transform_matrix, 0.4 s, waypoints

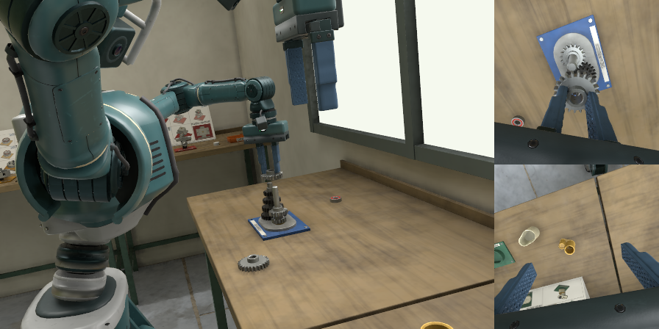R 354 -325 376, 0 0 -100, 0 100 0, 110. L 398 289 160, 0 1 -100, -88 47 0, 25. Base. Camera 195 -880 420, 12 97 -20, 98 -15 -14
right matrix: -1.000 0.001 0.000 0.354 0.001 1.000 0.000 -0.325 0.000 0.000 -1.000 0.376; gripper: 0.110
left matrix: -0.467 -0.884 0.001 0.398 -0.884 0.467 0.007 0.289 -0.006 0.003 -1.000 0.160; gripper: 0.025
base: 0.000 0.000 0.000

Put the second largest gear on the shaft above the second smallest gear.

right matrix: -1.000 0.001 0.000 0.354 0.001 1.000 0.001 -0.325 0.000 0.001 -1.000 0.376
left matrix: -0.468 -0.884 -0.002 0.396 -0.884 0.468 0.000 0.262 0.001 0.002 -1.000 0.157; gripper: 0.000
